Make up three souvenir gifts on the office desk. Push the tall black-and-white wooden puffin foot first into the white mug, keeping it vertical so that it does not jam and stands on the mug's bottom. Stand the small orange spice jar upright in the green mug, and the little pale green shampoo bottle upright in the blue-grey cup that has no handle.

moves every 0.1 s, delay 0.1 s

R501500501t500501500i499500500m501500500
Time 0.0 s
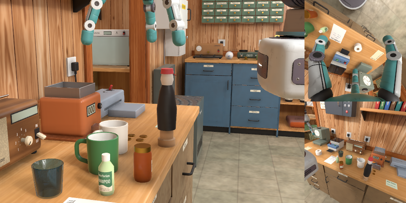C510 R496498371500600500477500403119t500431623i559534623m441534623e539409394

R502500509500501500500t500512500i490494500m510494500
R503502522500503500500
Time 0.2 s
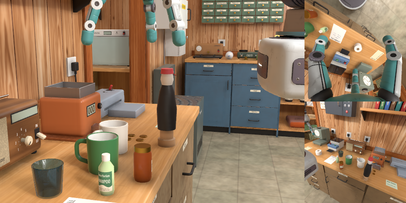C510 R497498371500600500476500403119t500432623i558534623m442534623e539409394

R504503538500505500500t500510499i491495499m509495499
R506504549500507500500t500507499i491495499m509495499
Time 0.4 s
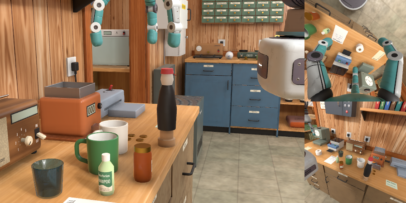C510 R497499376500600500474500403102t500442623i550529624m450529624e539409395

R507505555500508500500t500506500i490494500m510494500
R507506556500508500500t500505500i489494500m511494500
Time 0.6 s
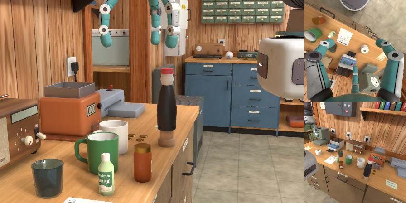C510 R498500387500600500469500405092t500446623i545526623m455526623e541407400

R507506556500508500500t500505500i489494500m511494500
R508506556500509500500t500506500i491495500m509495500
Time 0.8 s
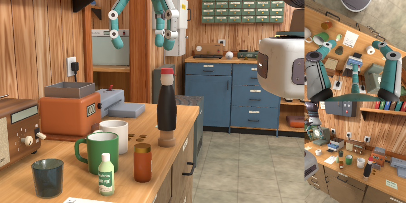C510 R499501398500600500464500407080t500449623i539522623m461522623e542406404

R508506557500509500500t500508500i496497500m504497500
R508506557500508500500t500509500i496498500m504498500
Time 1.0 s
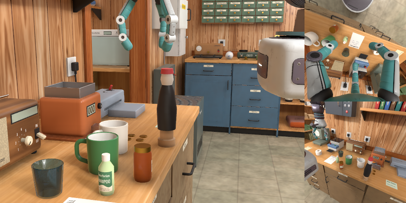C510 R501502409500600500458500409069t500453623i534519623m466519623e542406409

R507506557500508500500t500509500
R507506557500508500500t500502500i493496499m507496499
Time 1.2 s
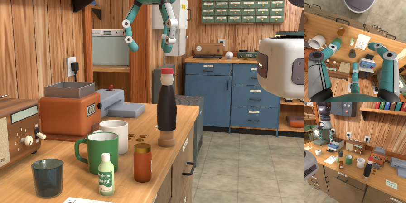C510 R502503420500600500453500412063t500459623i532519623m468519623e542406414

R506506558500509500500t500512498i481489494m519489494
R507506558500509500500t500506499i494496499m506496499
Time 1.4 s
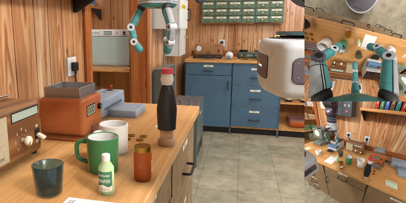C510 R503505431500600500448500414056t500461623i528516623m472516623e542406419

R507506558500508500500t500501500i506503501m494503501
R507507557500508500500
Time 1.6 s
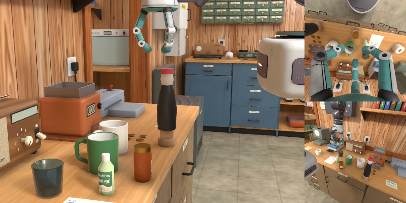C510 R505506443500600500443500418040t500468622i521512621m479512621e541408424

R506507557500508500500t500497501
R506506556500508501500
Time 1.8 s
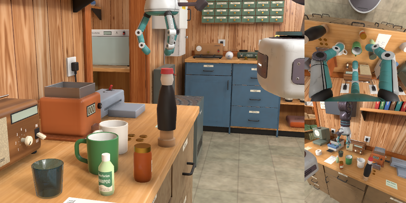C510 R506507454501600500439500421054t500465623i529517623m471517623e540410430

R506505557501508501500
R507505557501509501500
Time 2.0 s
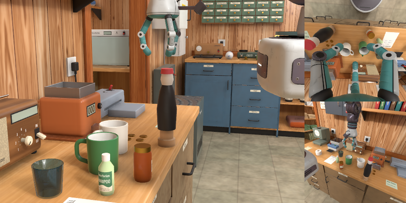C510 R507509465500600500434500425057t500464623i530518623m470518623e539412437

R507506557500509501500
R507506557500508500500
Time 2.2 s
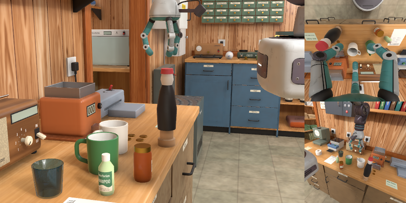C510 R508510477500600500430500429057t500464623i531518623m469518623e539416443

R506508557500508500500
R506511556501508501500
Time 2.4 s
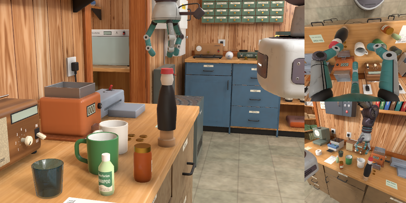C510 R509511488501600499426500433057t500464623i531518623m469518623e538420450

R505515546501507501500
R504518531501505501500
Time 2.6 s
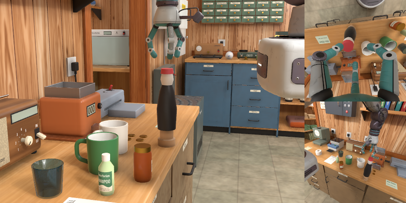C510 R510513499500600499422500437057t500464623i531518623m469518623e538426457

R502515516501503501500
hold
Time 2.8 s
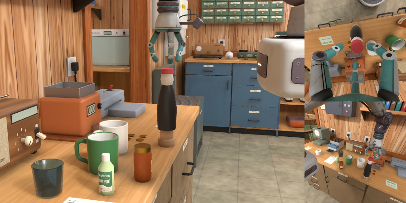C510 R511517504500600499421500439057t500464623i531518623m469518623e538431462

hold
R500499499
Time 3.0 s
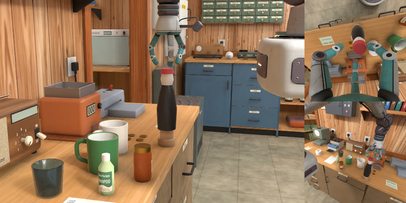C510 R511518505500600500420500440057t500464623i531518623m469518623e538433463

hold
R500501499500500500500
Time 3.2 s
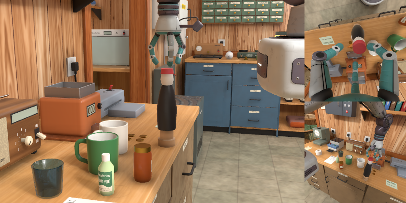C510 R511518505500600500420500440057t500464623i531518623m469518623e538433463

R500505494
R499510490t500505500i496498500m504498500
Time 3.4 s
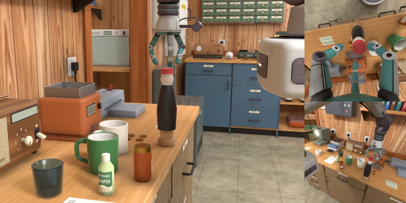C510 R511518505500600500420500440057t500464623i531518623m469518623e538433463

R499517492
R500522496t500505500i496498500m504498500
